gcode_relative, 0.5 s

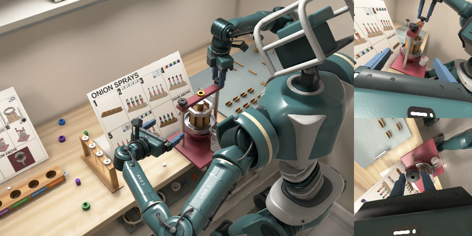R 368 4 250, 3 0 -100, -96 28 -3, 39. L 327 282 203, 25 -95 -21, -97 -25 0, 109. Base. Camera -398 806 1057, 58 -46 -67, -64 -77 -3

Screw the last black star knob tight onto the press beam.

T1 G91 G1 X0.0 Y-0.5 Z-0.3 A-0.2 B0.0 C0.0 S33.1
